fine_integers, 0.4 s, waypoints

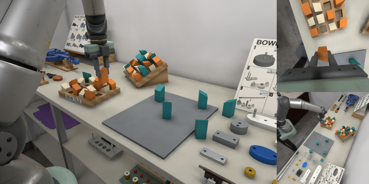R 505 -275 160, 0 0 -100, 34 -94 0, 31. Base. Camera -256 -128 406, 85 -34 -41, -38 -92 -4
50535,-27452,16009,30953,5341,-64,3091,0,0,0

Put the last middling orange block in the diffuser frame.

65313,-20923,15499,30532,7515,33,32,2,7,3
